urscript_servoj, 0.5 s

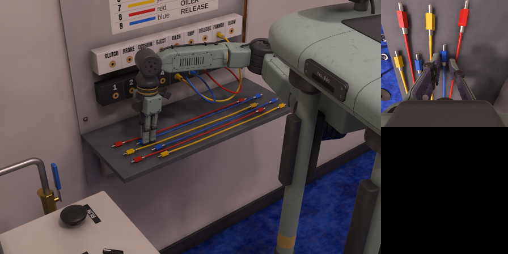R joints 11 93 -87 99 95 -88 -19, 624 348 826, -3 9 -100, 95 30 0, 19. Torso joints 612. Base. Camera -605 657 1637, 80 -30 -53, -35 -94 -1
servoj([0.1852, 1.6168, -1.5098, 1.7270, 1.6551, -1.5375, -0.3295])
rq_move(214)
set_torso([0.612])
set_base([0.000, 0.000, 0.0000])

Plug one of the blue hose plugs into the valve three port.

servoj([0.1799, 1.6073, -1.5189, 1.7224, 1.6474, -1.5346, -0.3354])
rq_move(254)
